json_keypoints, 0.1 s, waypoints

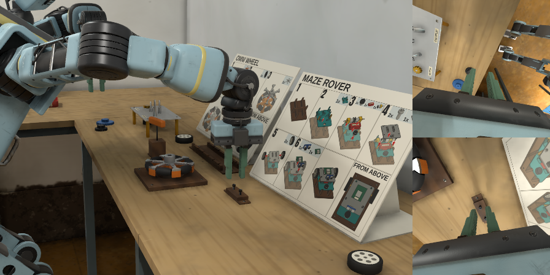R 476 -575 54, 0 0 -100, 94 -35 0, 20. L 374 79 162, 0 0 -100, -100 3 0, 26. Base. Camera -154 -1483 430, 50 83 -26, 86 -51 2
{"right": {"points": [476.0, -575.0, 173.6, 457.5, -567.9, 53.6, 495.2, -581.9, 53.7]}, "left": {"points": [373.6, 79.4, 282.0, 350.7, 79.8, 161.9, 397.2, 78.6, 162.1]}, "base": [0.0, 0.0, 0.000]}

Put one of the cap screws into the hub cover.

{"right": {"points": [475.7, -574.3, 171.6, 457.4, -567.5, 51.5, 495.0, -581.5, 51.7]}, "left": {"points": [373.6, 79.7, 283.1, 350.6, 79.8, 163.1, 397.1, 79.2, 163.2]}, "base": [0.0, 0.3, 0.000]}
